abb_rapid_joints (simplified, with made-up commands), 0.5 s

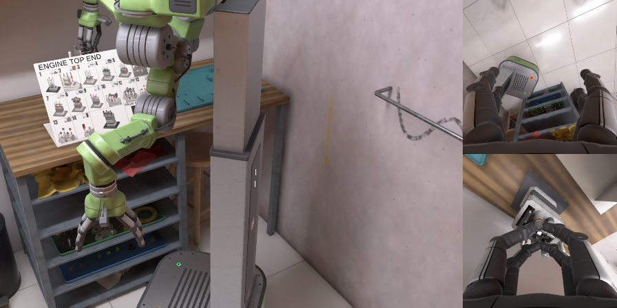R joints 28 25 60 27 51 -129 -68, 602 -454 1030, 18 -1 -98, 5 100 0, 6, tips 18 -12 146, 18 10 146, -18 5 145, -18 -5 145. L joints 87 -61 91 77 129 137 -117, 97 468 924, 0 0 -100, 93 37 0, 126, tips 18 74 147, 18 -74 147, -18 -74 147, -18 74 147. Torso joints 742. Base. Camera -389 1312 1782, 18 -82 -54, -97 -23 2
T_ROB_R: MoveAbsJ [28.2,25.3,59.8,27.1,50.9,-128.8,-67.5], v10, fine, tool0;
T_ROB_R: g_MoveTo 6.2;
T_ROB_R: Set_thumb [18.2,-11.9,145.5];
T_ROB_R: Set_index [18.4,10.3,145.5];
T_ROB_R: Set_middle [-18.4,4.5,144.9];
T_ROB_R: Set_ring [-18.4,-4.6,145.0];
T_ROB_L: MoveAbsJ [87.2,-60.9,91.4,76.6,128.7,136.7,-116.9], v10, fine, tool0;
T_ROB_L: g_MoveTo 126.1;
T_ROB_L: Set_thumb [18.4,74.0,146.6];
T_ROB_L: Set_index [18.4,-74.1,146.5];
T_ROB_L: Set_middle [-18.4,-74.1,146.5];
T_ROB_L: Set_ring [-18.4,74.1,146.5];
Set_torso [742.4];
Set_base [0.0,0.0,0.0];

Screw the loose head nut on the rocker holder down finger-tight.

T_ROB_R: MoveAbsJ [25.2,26.3,64.6,17.9,38.1,-126.2,-6.8], v80, fine, tool0;
T_ROB_R: g_MoveTo 0.0;
T_ROB_R: Set_thumb [18.6,15.6,128.8];
T_ROB_R: Set_index [18.4,-28.4,119.4];
T_ROB_R: Set_middle [-18.4,-30.8,118.0];
T_ROB_R: Set_ring [-18.4,30.8,118.0];
T_ROB_L: MoveAbsJ [87.3,-60.9,91.6,76.5,128.6,136.8,-117.1], v10, fine, tool0;
